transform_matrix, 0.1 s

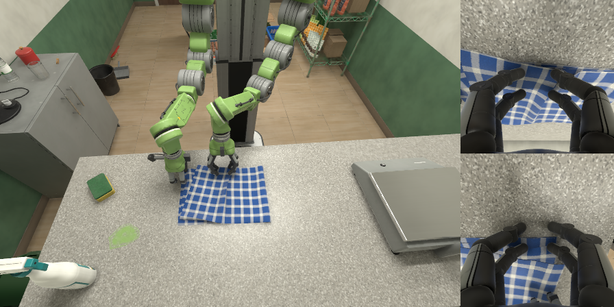R 602 -311 17, 0 -3 -100, -100 2 0, 30, tips 18 -23 146, 18 23 146, -18 23 146, -18 -23 146. L 596 -141 26, 30 0 -95, 2 100 0, 36, tips 18 26 146, 18 -25 146, -18 -25 146, -18 25 146. Camera 1028 -150 741, -58 5 -81, 8 100 0
right matrix: -0.015 -1.000 -0.004 0.602 -1.000 0.015 -0.027 -0.311 0.028 0.003 -1.000 0.017; gripper: 0.030; thumb: 0.018 -0.023 0.146; index: 0.018 0.023 0.146; middle: -0.018 0.023 0.146; ring: -0.018 -0.023 0.146
left matrix: -0.955 0.015 0.298 0.596 0.016 1.000 0.000 -0.141 -0.298 0.004 -0.955 0.026; gripper: 0.036; thumb: 0.018 0.026 0.146; index: 0.018 -0.025 0.146; middle: -0.018 -0.025 0.146; ring: -0.018 0.025 0.146

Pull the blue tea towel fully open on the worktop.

right matrix: -0.015 -1.000 -0.003 0.602 -0.999 0.015 -0.029 -0.311 0.030 0.002 -1.000 0.016; thumb: 0.018 -0.022 0.146
left matrix: -0.955 0.015 0.297 0.589 0.016 1.000 0.000 -0.139 -0.297 0.004 -0.955 0.025; gripper: 0.010; thumb: 0.018 0.016 0.143; index: 0.018 -0.010 0.142; middle: -0.018 -0.010 0.142; ring: -0.018 0.010 0.142
